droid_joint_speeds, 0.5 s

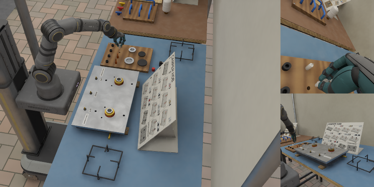R joints -5 14 46 108 -24 27 19, 381 352 62, 0 0 -100, 70 71 0, 2, tips 13 32 104, 19 43 104, 6 49 105. Torso joints 461. Base. Camera 713 -1008 1229, -9 65 -76, 98 17 3

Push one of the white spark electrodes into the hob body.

[0.55, -0.38, 0.23, 0.06, 0.87, 0.16, -0.83, 1.00, 0.000, 0.000, 0.000, 0.000, 0.000, 0.000, 0.000, 0.000, 0.000, 0.000, 0.000, 0.000, 0.000]
